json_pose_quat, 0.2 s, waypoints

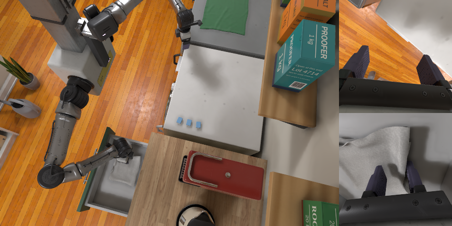R 314 -430 786, 0 -17 -98, -1 98 -17, 40. L 470 297 971, 0 0 -100, 50 -87 0, 94. Base. Camera 598 -535 2036, -8 32 -94, 97 24 0
{"right": {"position": [0.314, -0.430, 0.786], "rotation": [0.000, 0.006, -0.996, 0.087], "gripper": 0.040}, "left": {"position": [0.470, 0.297, 0.971], "rotation": [0.001, 0.966, 0.257, 0.000], "gripper": 0.094}, "base": [0.000, 0.000, 0.000]}

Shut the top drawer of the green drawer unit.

{"right": {"position": [0.314, -0.428, 0.791]}}
